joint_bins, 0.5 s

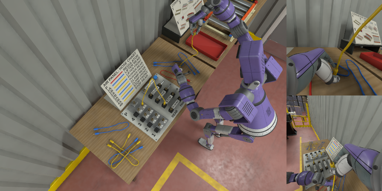R joints 144 16 -62 42 111 -97 6, 550 -33 1337, -30 30 -91, 71 71 0, 3, tips 15 35 124, 17 59 126, 7 45 62, -10 43 55. L joints 57 12 -33 85 42 -40 33, 607 -57 857, 9 -72 -69, -97 8 -21, 18, tips 15 -24 124, 15 -71 126, 6 -43 74, -10 -40 66. Torso joints 410. Base. Camera 210 895 2370, 28 -32 -90, -78 -62 -2

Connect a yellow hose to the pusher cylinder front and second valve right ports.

128 128 128 128 128 128 128 0 128 127 129 128 128 128 128 128 128 128 128 128 125 127 128 130 119 131 129 29 128 124 128 128 132 128 128 128 128 128 128 128 128 128 128 128
